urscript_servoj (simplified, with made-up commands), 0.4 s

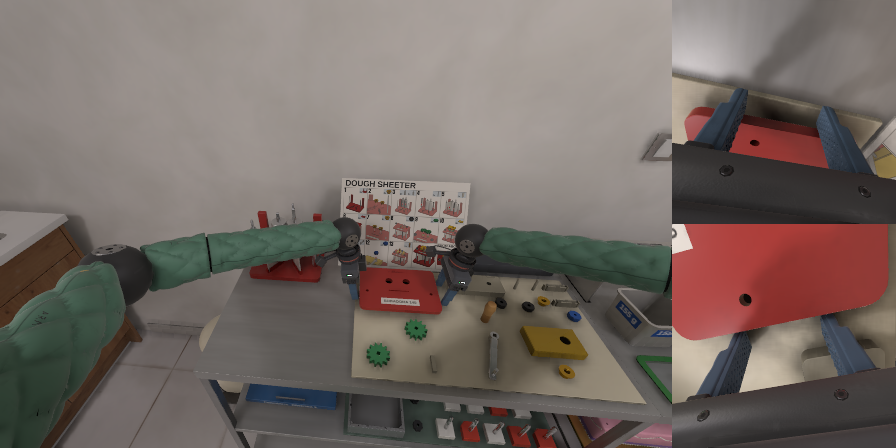R joints 61 73 -84 108 81 -65 -39, 663 -458 885, 5 17 -98, 96 -28 0, 65. L joints 73 10 -94 85 79 -73 -32, 737 -204 888, -5 -16 -98, 96 -28 -1, 65. Torso joints 796. Base. Camera 152 -25 1571, 79 -16 -59, -20 -98 0
right: servoj([1.0724, 1.2686, -1.4608, 1.8901, 1.4151, -1.1294, -0.6771])
right: rq_move(104)
left: servoj([1.2773, 0.1825, -1.6476, 1.4780, 1.3803, -1.2654, -0.5500])
left: rq_move(104)
set_torso([0.796])
set_base([0.000, 0.000, 0.0000])

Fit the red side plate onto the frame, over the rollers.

right: servoj([1.0713, 1.2687, -1.4608, 1.8911, 1.4139, -1.1284, -0.6758])
left: servoj([1.2734, 0.1824, -1.6491, 1.4762, 1.3758, -1.2614, -0.5507])
set_base([0.000, 0.000, 0.0001])
